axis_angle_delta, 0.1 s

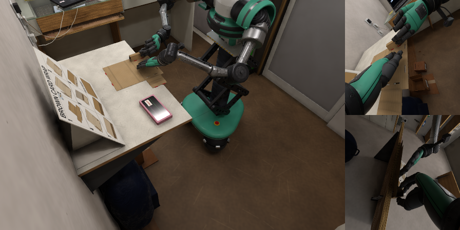R 564 -78 977, 98 -10 -18, 15 94 29, 19, tips 15 30 124, 24 65 126, 6 64 125, -10 40 62, -21 40 56. L 561 82 934, 4 -4 -100, -36 93 -5, 30, tips 55 -104 74, 27 -144 96, 4 -153 102, -18 -145 98, -40 -123 85. Base. Camera 953 918 1694, -33 -56 -77, -86 51 -1

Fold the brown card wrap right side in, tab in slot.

right position: 0.1 0.0 -0.6; rotation: -1.00 0.01 0.00 10.5; gripper: 1.9; thumb: 0.1 0.1 0.0; index: 0.0 -0.2 0.0; middle: 0.0 0.1 0.0; ring: 0.0 0.1 0.0; little: 0.0 0.0 0.1
left position: -0.1 0.2 -0.8; rotation: 0.83 0.56 -0.06 2.8; gripper: 1.5; index: 0.0 0.0 0.0; middle: 0.2 1.2 1.2; ring: 0.0 0.1 0.1; little: 0.0 0.0 0.0
base: 0.0 0.0 0.0
